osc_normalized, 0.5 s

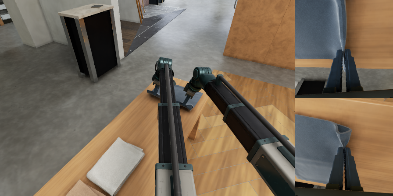R 782 -160 503, 27 13 -95, -71 69 -10, 3. L 920 -25 503, 28 12 -95, -71 70 -12, 5. Camera 98 204 1158, 76 -16 -63, -23 -97 -2

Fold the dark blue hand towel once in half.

[0.023, -0.026, -0.002, 0.000, 0.000, 0.000, 0.00, 0.024, -0.018, 0.002, 0.000, 0.000, 0.000, -0.01]
